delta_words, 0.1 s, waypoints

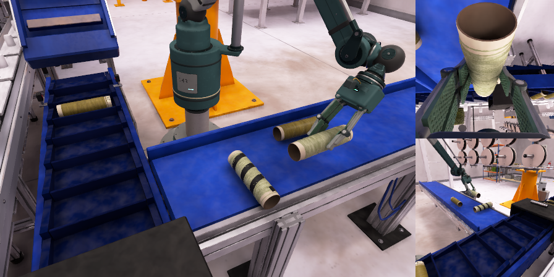R 395 541 686, -55 77 -33, 44 -7 -90, 60. Camera 684, 1 62 78, 100 -1 0

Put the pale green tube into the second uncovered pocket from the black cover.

R left 8 up 8 near 1 tipleft 1 close 12
